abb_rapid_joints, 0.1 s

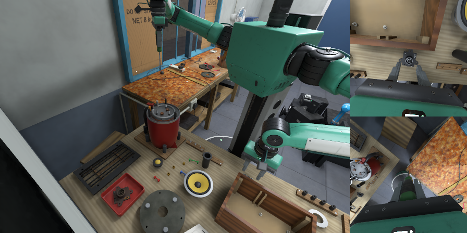R joints 115 57 -88 110 111 -106 -109, 499 -295 402, 0 0 -100, -26 -97 1, 29. L joints 79 77 -100 130 -106 76 -105, 398 350 75, 0 0 -100, 33 -94 0, 43. Torso joints 605. Base. Camera 837 516 602, -39 -69 -61, -88 46 4
T_ROB_R: MoveAbsJ [114.7,57.4,-88.5,110.1,110.6,-106.2,-109.4], vmax, fine, tool0;
T_ROB_R: g_MoveTo 29.0;
T_ROB_L: MoveAbsJ [79.2,76.9,-100.5,130.4,-106.0,75.5,-104.7], vmax, fine, tool0;
T_ROB_L: g_MoveTo 43.3;
Set_torso [604.8];
Set_base [0.0,0.0,0.0];

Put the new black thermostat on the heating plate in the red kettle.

T_ROB_R: MoveAbsJ [114.7,57.3,-88.4,110.0,110.6,-106.3,-109.4], vmax, fine, tool0;
T_ROB_R: g_MoveTo 0.0;
T_ROB_L: MoveAbsJ [77.9,76.4,-101.0,129.9,-107.5,74.3,-104.3], vmax, fine, tool0;
Set_base [0.0,-0.1,0.0];
